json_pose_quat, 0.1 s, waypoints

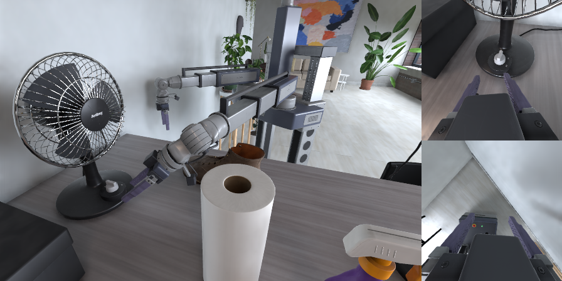R 626 -132 881, 0 0 -100, 0 -100 0, 80. L 867 478 966, 70 -31 -64, -41 -91 0, 56. Camera 852 955 1336, -38 -80 -46, -90 43 0
{"right": {"position": [0.626, -0.132, 0.881], "rotation": [0.001, 1.000, 0.000, 0.000], "gripper": 0.080}, "left": {"position": [0.867, 0.478, 0.966], "rotation": [0.087, 0.887, -0.188, 0.413], "gripper": 0.056}}

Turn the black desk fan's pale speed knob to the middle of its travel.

{"right": {"position": [0.627, -0.132, 0.880]}, "left": {"position": [0.866, 0.467, 0.965], "rotation": [0.073, 0.893, -0.157, 0.416]}}
